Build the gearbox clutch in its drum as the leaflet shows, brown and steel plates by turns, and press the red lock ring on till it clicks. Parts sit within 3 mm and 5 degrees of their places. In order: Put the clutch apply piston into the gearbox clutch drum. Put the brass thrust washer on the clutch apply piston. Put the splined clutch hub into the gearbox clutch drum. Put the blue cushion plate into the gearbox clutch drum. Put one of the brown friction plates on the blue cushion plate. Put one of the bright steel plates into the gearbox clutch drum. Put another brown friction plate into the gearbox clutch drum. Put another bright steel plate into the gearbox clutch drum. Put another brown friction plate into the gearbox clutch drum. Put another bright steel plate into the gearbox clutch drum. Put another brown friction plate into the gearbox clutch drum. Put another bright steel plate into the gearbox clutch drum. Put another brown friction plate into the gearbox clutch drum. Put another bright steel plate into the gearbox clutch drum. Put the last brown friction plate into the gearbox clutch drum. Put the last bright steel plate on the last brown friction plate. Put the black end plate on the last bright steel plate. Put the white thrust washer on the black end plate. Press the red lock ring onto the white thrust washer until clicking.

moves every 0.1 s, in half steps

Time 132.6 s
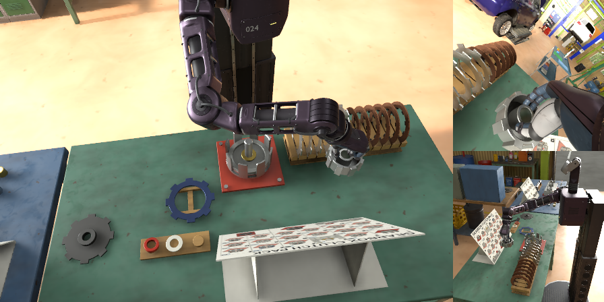C554 R566677371499600500599501514030t513519604i520561605m504562605r491535547l482535542e481645384

R501490503
hold
hold
B499500500
B493496496
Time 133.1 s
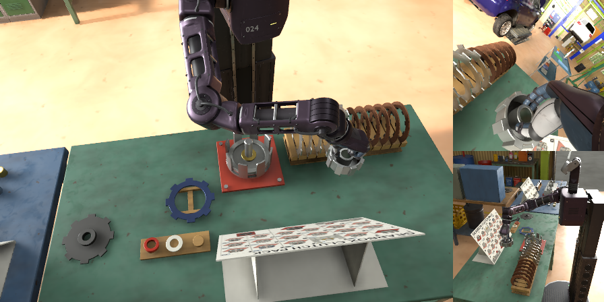C554 R566677371499600500599501513030t513519604i520561605m504562605r491535547l482535542e481645383

Rt502530489m501484494r500501500 B481490488
B468483479
B458477472
B451474468
B448473467
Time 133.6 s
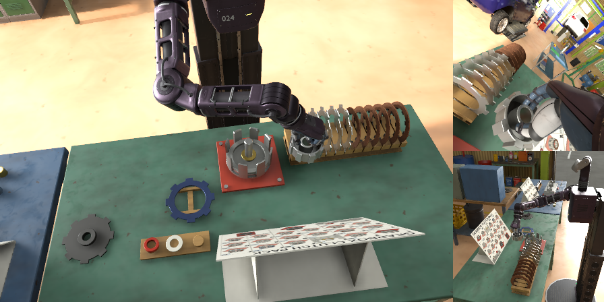C554 R538677383500600500600500504030t513519604i520561605m505562605r491536547l482535542e458645400

B449473467
B455476471
B464481476
B476487484
B489494493
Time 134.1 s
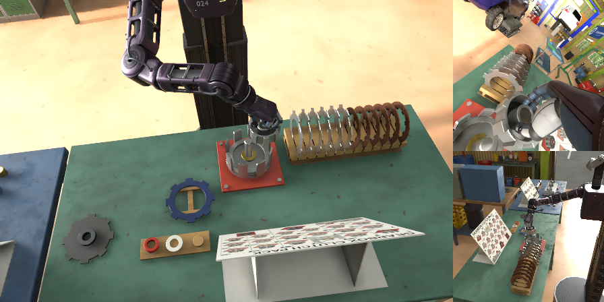C554 R514677397500600500600500495030t513518604i520561605m506562605r491536547l482535542e434645422

hold
hold
hold
hold
hold
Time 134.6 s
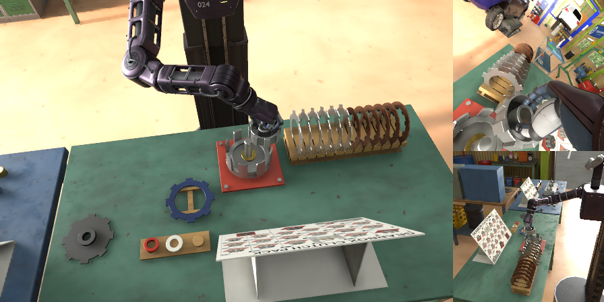C554 R515677396500600500600500496030t513518604i520561605m506562605r491536547l482535542e433645423

hold
hold
hold
hold
hold
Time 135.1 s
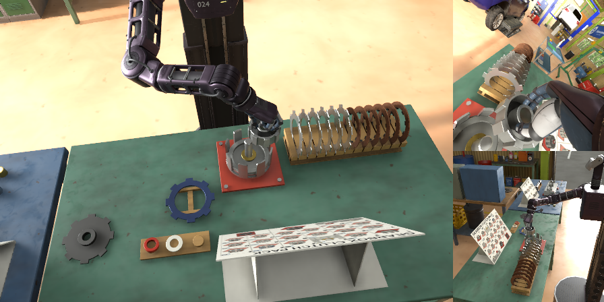C554 R515677396499600500600501496030t513518604i520561605m506562605r491536547l482535542e433645423

R494482506500506500500
R487474508500514500500
R475492511498526499500
R465520516498534499500
R458540518500540500500
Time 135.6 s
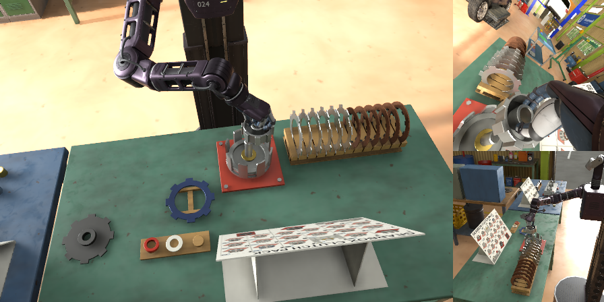C554 R509678398500600500597500477030t513518604i520561605m506562605r491536547l482535542e427646424

R460542518500538500500
R472542514500528500500
R487540508500516500500
R496526505t504530488
hold
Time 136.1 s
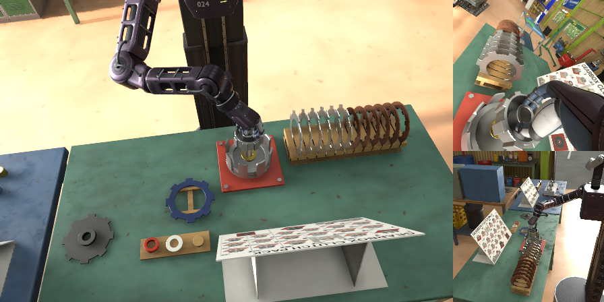C554 R504688399500600500592500461030t513518604i520561605m506562605r491536547l482535542e420653430

hold
hold
hold
hold
R501498503496500499500
R501502503494500498500
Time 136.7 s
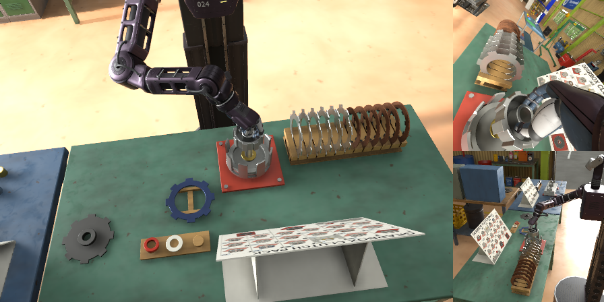C554 R504688399500600499592500461030t514518604i520561605m506562605r491536547l482535542e420654430

R501508503494500498500
R501514503
R503526503
R503536503
R503546503
